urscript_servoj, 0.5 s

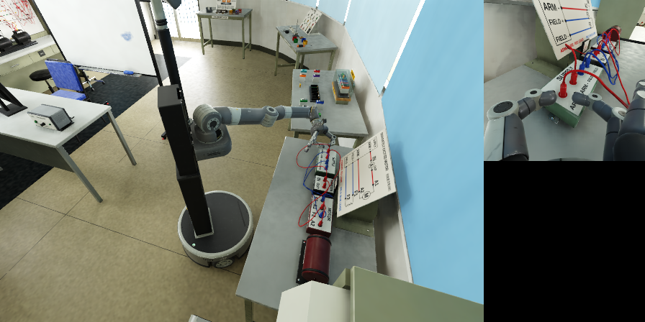R joints -19 106 -77 8 -128 -119 60, 776 -62 85, -3 -94 -33, -100 3 1, 25, tips 0 -25 158, 30 125 157, 0 23 160, -30 125 157. Torso joints 813. Base. Camera -4 -1008 1062, 16 70 -70, 97 -25 -3
servoj([-0.3370, 1.8428, -1.3458, 0.1343, -2.2333, -2.0731, 1.0506])
rq_move(213)
set_thumb([0.000, -0.025, 0.158])
set_index([0.030, 0.125, 0.157])
set_middle([0.000, 0.023, 0.160])
set_ring([-0.030, 0.125, 0.157])
set_torso([0.813])
set_base([0.000, 0.000, 0.0000])

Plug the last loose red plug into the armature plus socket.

servoj([-0.3505, 1.8294, -1.3388, 0.1455, -2.2213, -2.0769, 1.0420])
rq_move(221)
set_thumb([0.000, -0.023, 0.157])
set_index([0.030, 0.122, 0.159])
set_middle([0.000, 0.019, 0.158])
set_ring([-0.030, 0.124, 0.158])
set_base([0.000, 0.000, 0.0003])
